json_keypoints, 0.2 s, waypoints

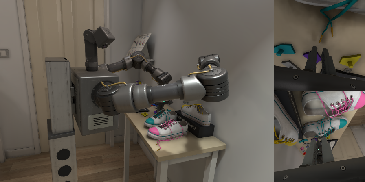R 541 -191 214, -5 59 -81, -100 -7 0, 12. L 579 118 40, 5 28 -96, -99 10 -2, 12. Base. Camera -154 -898 507, 45 86 -25, 89 -46 4
{"right": {"points": [546.4, -261.1, 311.3, 557.0, -189.4, 214.3, 524.7, -191.8, 214.4]}, "left": {"points": [572.9, 84.8, 154.6, 562.7, 120.0, 39.2, 594.9, 116.6, 39.9]}, "base": [0.0, 0.0, 0.000]}

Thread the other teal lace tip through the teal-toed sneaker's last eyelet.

{"right": {"points": [546.4, -260.7, 311.5, 557.0, -189.1, 214.4, 524.7, -191.5, 214.5]}, "left": {"points": [559.4, 80.1, 168.4, 545.1, 88.7, 48.4, 577.4, 91.9, 49.2]}, "base": [-0.1, 0.0, 0.000]}
